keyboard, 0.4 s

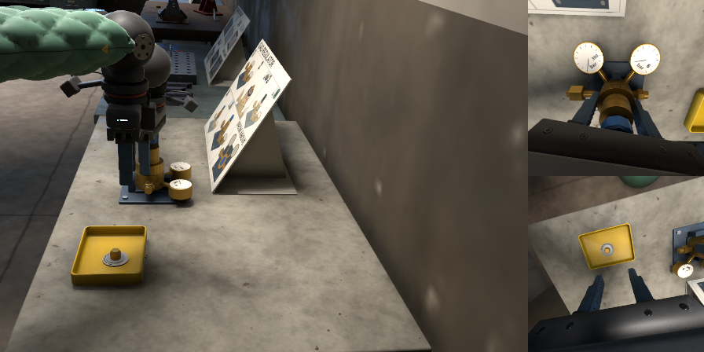R -193 372 785, 0 100 0, -15 0 99, 44. L -207 465 1027, 0 100 0, -6 0 -100, 57. Camera 534, 3 42 91, 100 -8 0

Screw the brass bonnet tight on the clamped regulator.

L> e6 x12
